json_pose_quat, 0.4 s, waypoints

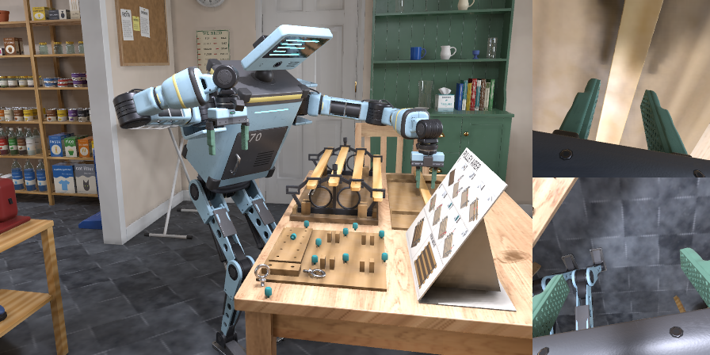R 402 -380 1007, 0 0 -100, 0 -100 0, 110. L 635 342 805, 0 0 -100, 81 59 0, 41. Base. Camera 1524 -1217 1250, -73 64 -23, 66 75 -2
{"right": {"position": [0.402, -0.380, 1.007], "rotation": [0.000, 1.000, 0.000, 0.001], "gripper": 0.110}, "left": {"position": [0.635, 0.342, 0.805], "rotation": [0.001, -0.454, -0.891, 0.001], "gripper": 0.041}, "base": [0.000, 0.000, 0.000]}

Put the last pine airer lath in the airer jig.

{"left": {"position": [0.636, 0.343, 0.774], "rotation": [0.001, -0.454, -0.891, 0.000]}}
